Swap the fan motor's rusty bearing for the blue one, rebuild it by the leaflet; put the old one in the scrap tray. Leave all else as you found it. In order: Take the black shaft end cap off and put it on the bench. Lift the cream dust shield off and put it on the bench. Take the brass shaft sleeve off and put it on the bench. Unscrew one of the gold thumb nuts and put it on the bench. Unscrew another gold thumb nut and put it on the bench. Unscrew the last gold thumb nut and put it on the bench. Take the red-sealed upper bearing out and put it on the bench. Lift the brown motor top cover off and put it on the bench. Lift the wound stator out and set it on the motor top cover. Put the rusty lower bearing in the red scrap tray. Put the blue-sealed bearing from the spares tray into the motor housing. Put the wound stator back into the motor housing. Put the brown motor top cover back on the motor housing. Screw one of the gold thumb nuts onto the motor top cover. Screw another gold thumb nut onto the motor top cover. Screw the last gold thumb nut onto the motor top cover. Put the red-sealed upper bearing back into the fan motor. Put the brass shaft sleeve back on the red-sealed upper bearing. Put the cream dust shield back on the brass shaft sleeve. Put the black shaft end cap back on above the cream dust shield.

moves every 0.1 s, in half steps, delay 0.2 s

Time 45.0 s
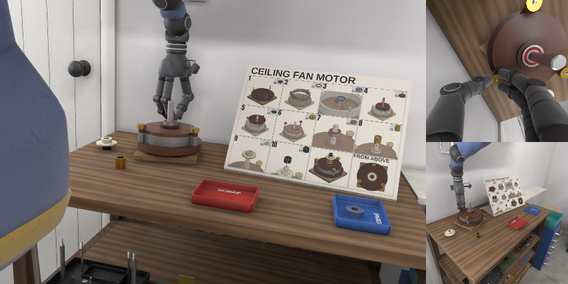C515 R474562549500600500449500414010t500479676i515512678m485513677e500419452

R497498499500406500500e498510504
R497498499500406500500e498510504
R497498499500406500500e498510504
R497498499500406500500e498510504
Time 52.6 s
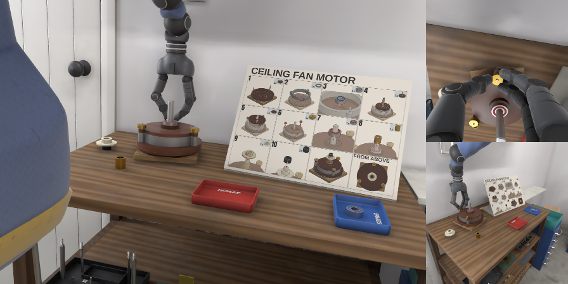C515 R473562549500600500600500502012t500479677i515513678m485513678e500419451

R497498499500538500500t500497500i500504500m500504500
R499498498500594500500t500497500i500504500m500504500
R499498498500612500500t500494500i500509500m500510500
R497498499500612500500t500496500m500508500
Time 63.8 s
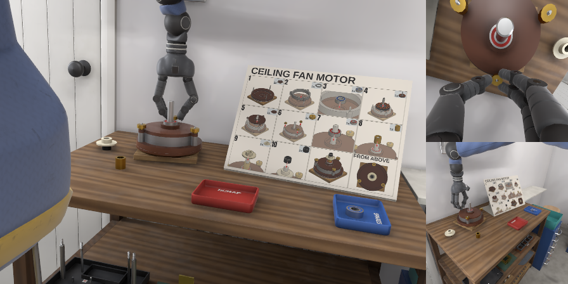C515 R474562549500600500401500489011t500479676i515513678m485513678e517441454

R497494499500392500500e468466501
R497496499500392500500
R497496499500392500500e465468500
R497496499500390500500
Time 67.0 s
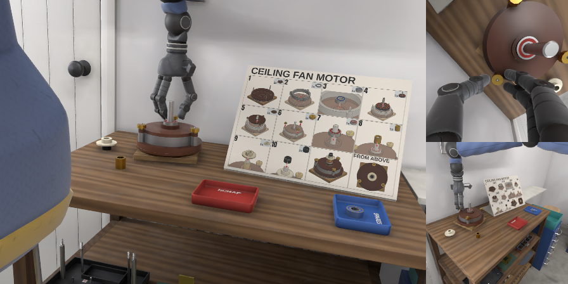C515 R474562549500600500409500457028t500474677i515524678m485524678e521451454

R499500498500598500500
R496498498499598498500
R496498498500596500500
R496498498500596500500
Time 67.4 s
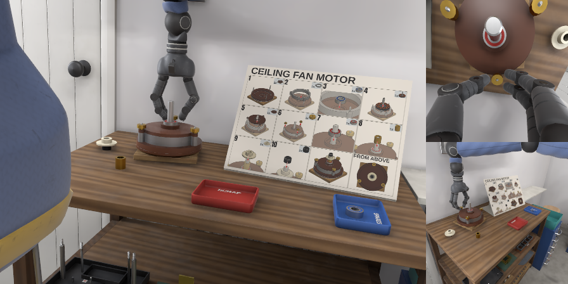C515 R474562549500600500405500531028t500474677i515524678m485524678e523457454

R499496498500596500500e495520503
R497498499500596500500
R496496498499594498500t500505500i500495500m500495500e489508504
R496496498499594498500e487500505
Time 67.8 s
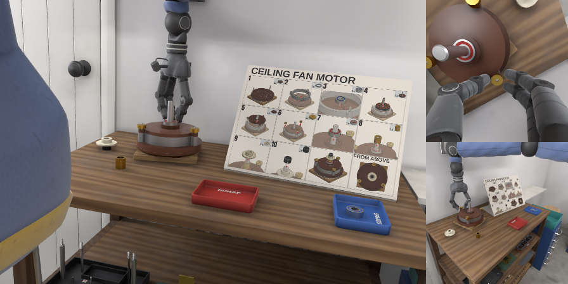C515 R474562549500600500451500587028t500474677i515524678m485524678e524462454

R495496499502594499500t500506500i500495500m500495500e495506503
R496498498500592500500t500501500i500495500m500494500e497510502
R499498498500592500500i500495500m500495500e492502502
R498498501500576500500i500495500m500494500
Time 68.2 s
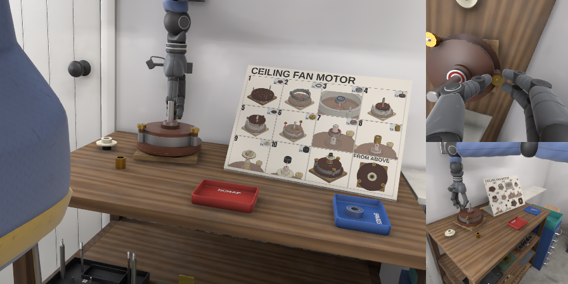C515 R473562549500600500521500598018t500478677i515519678m485519678e524462454

R497496499500538500500t500500499i500495500m500494500
Ri500495500m500499500
R496496498502500499500i500498500
Rt500506498i500497498m500496498
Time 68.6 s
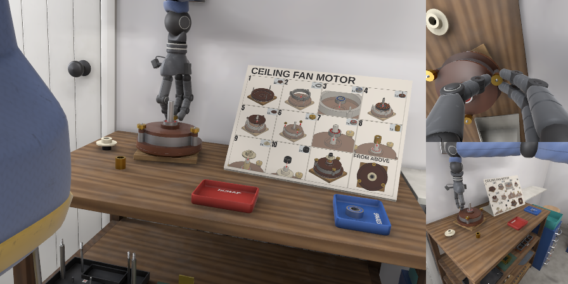C515 R473562549500600499553500585015t500477677i515514678m485514679e524462454

R498496497500500500500t500510497i500495497m500492497
R499498498500482500500t500510497i500494497e489486504
R497496499500442500500m500492497
R496496498500412500500i500494497e486476504
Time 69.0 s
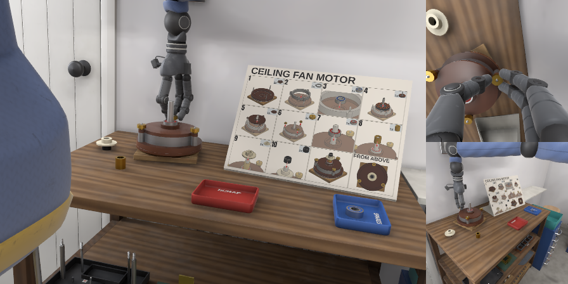C515 R473562549500600500548500588012t500479676i515513678m485513678e524460454

R498496497500402500500i500494498
R499496498500402500500t500510497i500492498m500491497
R499496498500402500500t500512496i500492497m500490496e485474502
R497496499500404500500
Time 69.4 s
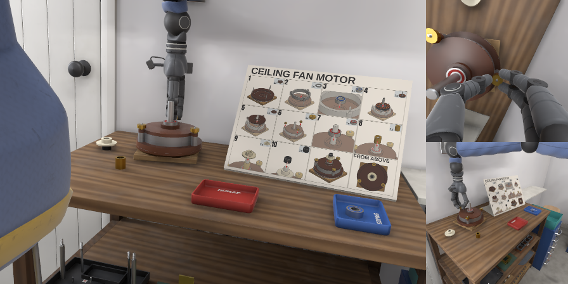C515 R473562549500600500479500598012t500479676i515513678m485513678e523454454

R497496499500402500500
R499496498500398500500e482472501
R499498498500398500500
R497498499500398500500
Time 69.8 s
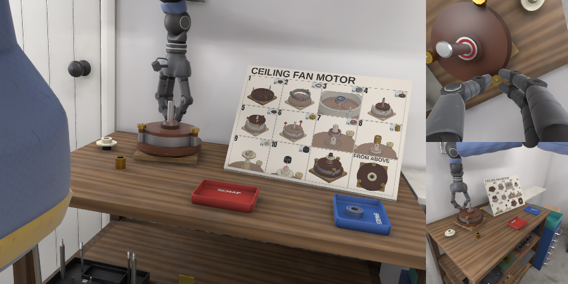C515 R474562549500600500417500556011t500479676i515513678m485513678e520447454

R497496499500396500500
R497498499500398500500e475468501
R497498499500398500500
R497496499502396499500
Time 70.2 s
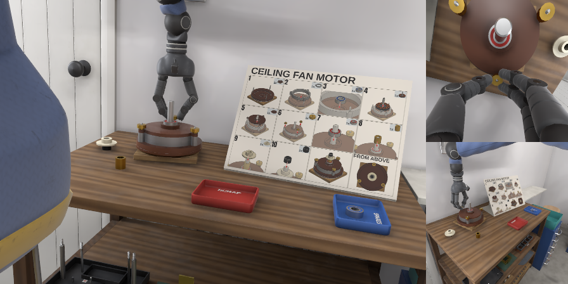C515 R474562549500600500402500482011t500479676i515513678m485513678e516439454

R497498499502392499500e471464499
R497498499500392500500
R497496499500394500500
R497496499500392500500
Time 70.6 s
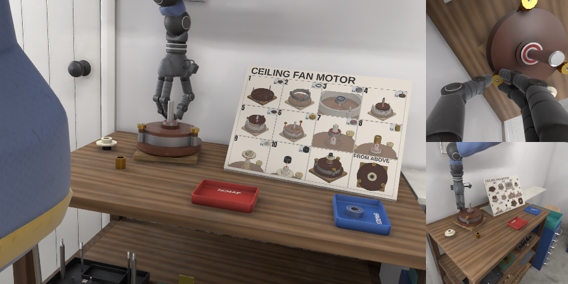C515 R474562549500600500438500422011t500479676i515513678m485513678e512432453

R497498499500390500500e461470500
R496498498501392502500
R498498497501402502500
R499498498500406500500
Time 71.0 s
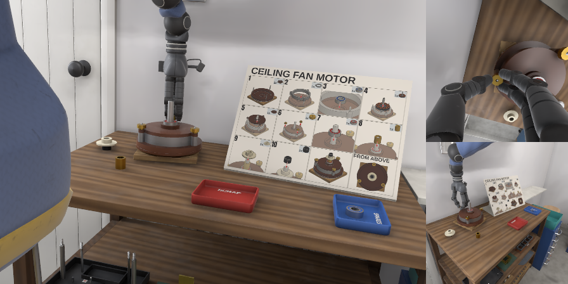C515 R473562549500600499516499401011t500480676i515513678m485513678e505424452

R497498499500408500500e480498502
R496498498500406500500e498510504
R499498498500406500500e502512503
R499498498500408500500e500512504
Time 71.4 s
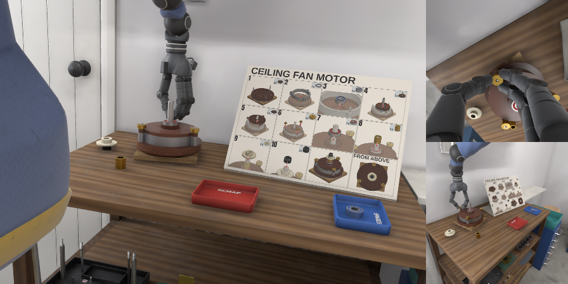C515 R473562549500600499578500437011t500480676i515513677m485513678e499418452

R497498499500408500500e500512504
R497498499500408500500e499510503
R498498497500414500500e498510504
R498498497500450500500
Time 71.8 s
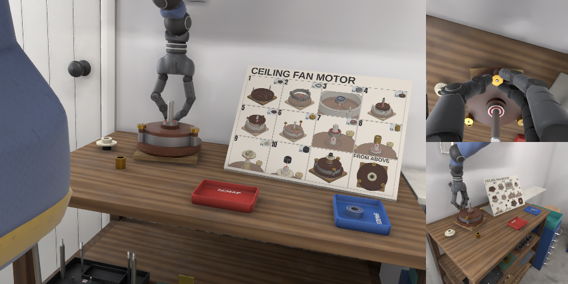C515 R473562549500600499599500513011t500480676i515513677m485513678e500419452

R497498499500484500500
Rt500510496i500494498m500492497
Rt500508497i500496499m500494498
R499496498
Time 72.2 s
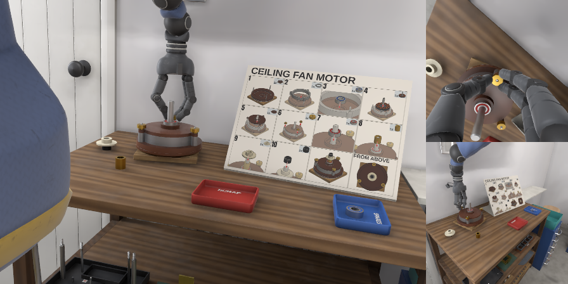C515 R473562549500600500594500535011t500479676i515513677m485513678e499418451

R499492498e506516506
R497490499e514518503
R499488498e509514504
R497486499e504510502
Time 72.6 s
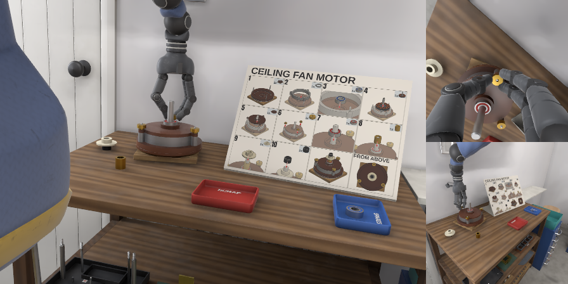C515 R473561549500600499594500535012t500479676i515514678m485514678e500419451

R497484499e503514505
R496486498e507514503
R498486497e507512503
R497488499e505514504
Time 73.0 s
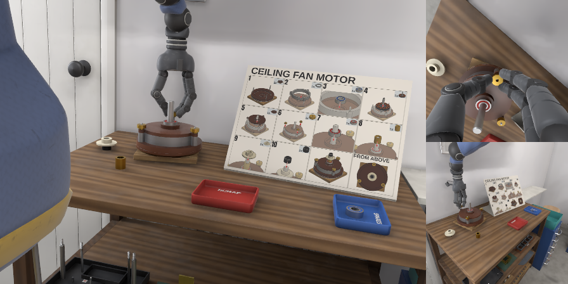C515 R473559549500600500594500535012t500480676i515514678m485514678e503420451

R497492499
hold
hold
R496494498
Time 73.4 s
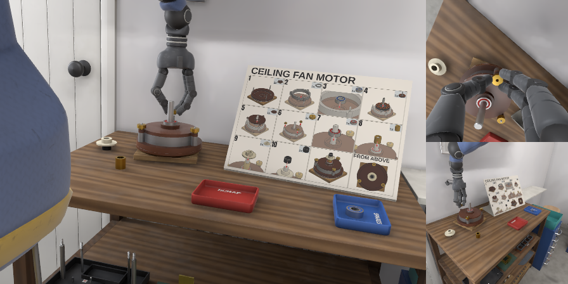C515 R473557549500600500594500535012t500480676i515514678m485514678e504420451

R488482500e499512505
R473472502e500520507
R448482506e487538517
R423502508e462544525
R408520510t500509496i500494498m500492497
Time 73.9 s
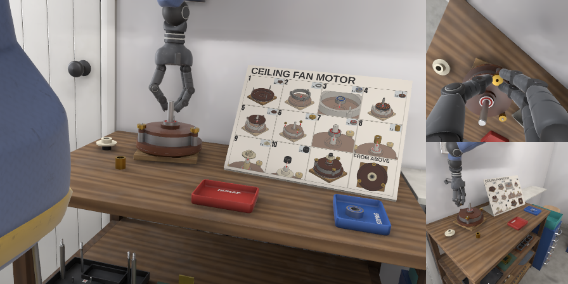C515 R471554549500600500594500535012t500480676i515514678m485514678e505421451

R407532511t500508497i500495498m500493497
R417550510
R431562509t500508497i500494498m500492497
R439570506
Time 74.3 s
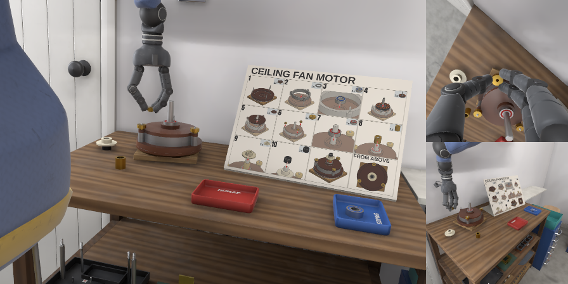C515 R453558552500600499594500535011t500480676i515514678m485514678e494428456

R446570507t500510497m500491497e462584523
R463562504t500511496i500493497m500490496e478580518
R479552501i500492497
R490532499t500510496i500493497m500491496
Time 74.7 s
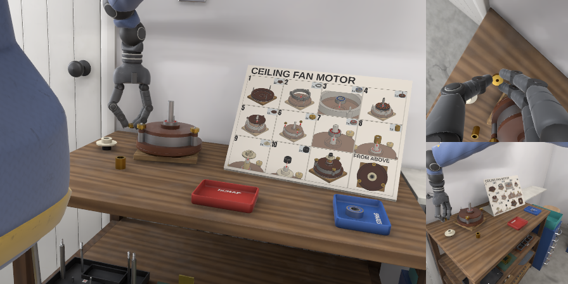C515 R438575554500600499594500535011t500480676i515514678m485514678e483446462

R495518496t500508497i500495498m500493497
R499506498
hold
hold
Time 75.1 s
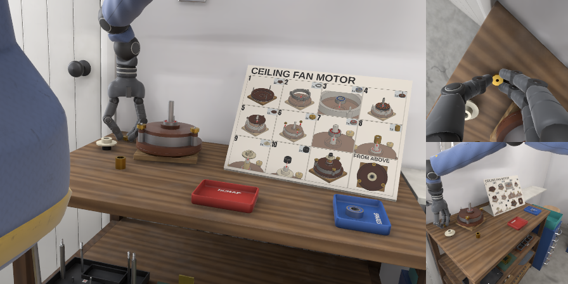C515 R436582554500600499594500535011t500480676i515514678m485514678e482450463

Rt500506498i500496499m500494498
Rt500502499i500499499m500498499
Rt500499500i500501500m500501500
Rt500498500i500502500m500502500
Rt500497500i500503500m500504500
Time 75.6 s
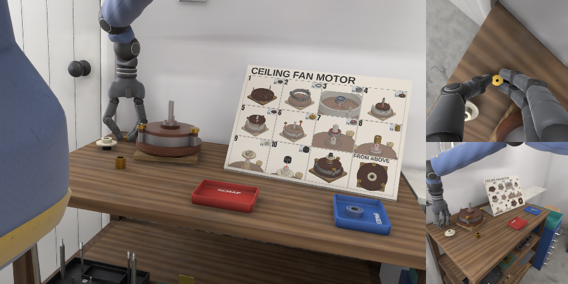C515 R436582554500600499594500535012t500479676i515514678m485514678e482450463

Rt500496500i500505500m500505500
Rt500487500i500517500m500517500
Rt500485500i500519500m500518500
Rt500485500i500518500m500518500
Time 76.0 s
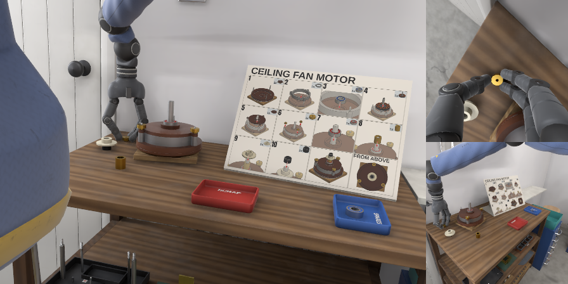C515 R436582555500600500594500535023t500474676i515520678m485520678e482450463

Rt500490500i500512500m500512500
R499496498500502500500t500501501i500499501m500499501
R499480498500512500500t500510501i500497501m500497501
R500460496500528500500t500511500
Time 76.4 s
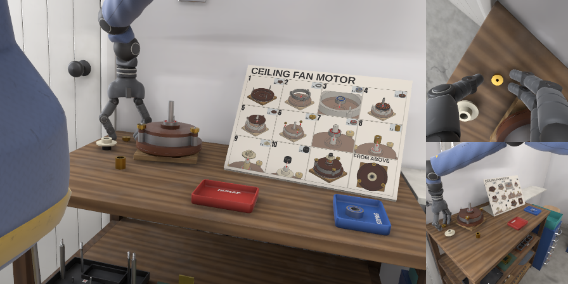C515 R436582554500600500594500534054t500460676i515536677m485536677e482450463

R501452490500560500500t500505500i500495500m500495500
R507456484500590500500t500501500i500499500m500499500
R511462479500602500500t500505499i500495499m500495499
R511464475500600500500t500502500i500497500m500497500
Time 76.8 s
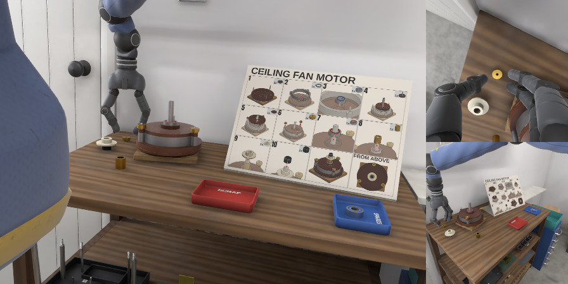C515 R437574553500600500600500491039t500469677i515531678m485530678e489448462

R511466472497598499500t500504499i500497499m500497499
R510468471497596499500t500499500i500499500m500499500
R510470471500594500500
R510470471500592500500
